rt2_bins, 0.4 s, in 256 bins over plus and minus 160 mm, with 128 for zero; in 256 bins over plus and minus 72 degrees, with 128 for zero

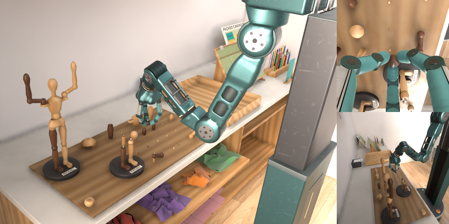R 460 46 148, 1 -1 -100, -88 47 -1, 14, tips 0 -14 152, 14 8 152, -14 8 152. Base. Camera -341 872 785, 57 -68 -46, -74 -67 6

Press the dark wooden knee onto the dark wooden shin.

0 110 208 140 128 128 128 255 128 128 128 128 128 128 128 128 128 128 128 128
